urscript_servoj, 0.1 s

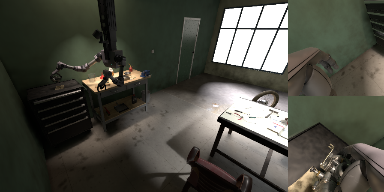R joints 42 36 70 26 -79 4, 618 -578 365, 0 0 -100, 96 -29 0, 96, tips 15 -15 121, 27 116 119, 5 115 121, -16 109 119, -40 102 103. L joints 18 10 124 20 -105 -5, 500 275 347, 0 0 -100, -96 29 0, 70, tips 14 -4 124, 24 -89 125, 5 -89 125, -11 -40 66, -27 -38 59. Torso joints 563. Base. Camera 1441 1503 1037, -74 -48 -47, -54 84 0
servoj([0.7382, 0.6280, 1.2255, 0.4586, -1.3741, 0.0701]) # right
rq_move(0) # right
set_thumb([0.015, -0.015, 0.121]) # right
set_index([0.027, 0.116, 0.119]) # right
set_middle([0.005, 0.115, 0.121]) # right
set_ring([-0.016, 0.109, 0.119]) # right
set_little([-0.040, 0.102, 0.103]) # right
servoj([0.3223, 0.1725, 2.1560, 0.3522, -1.8240, -0.0950]) # left
rq_move(69) # left
set_thumb([0.014, -0.004, 0.124]) # left
set_index([0.024, -0.089, 0.125]) # left
set_middle([0.005, -0.089, 0.125]) # left
set_ring([-0.011, -0.040, 0.066]) # left
set_little([-0.027, -0.038, 0.059]) # left
set_torso([0.563])
set_base([0.000, 0.000, 0.0000])

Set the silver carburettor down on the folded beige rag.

servoj([0.7427, 0.6277, 1.2247, 0.4552, -1.3767, 0.0686]) # right
set_thumb([0.016, 0.010, 0.125]) # right
set_index([0.034, 0.094, 0.126]) # right
set_middle([0.005, 0.105, 0.123]) # right
set_ring([-0.025, 0.105, 0.120]) # right
set_little([-0.039, 0.102, 0.103]) # right
servoj([0.3226, 0.1725, 2.1549, 0.3535, -1.8220, -0.0945]) # left
set_thumb([0.015, -0.004, 0.124]) # left
set_index([0.025, -0.090, 0.125]) # left
set_ring([-0.012, -0.040, 0.066]) # left
set_little([-0.027, -0.038, 0.058]) # left
set_base([0.000, 0.000, 0.0004])
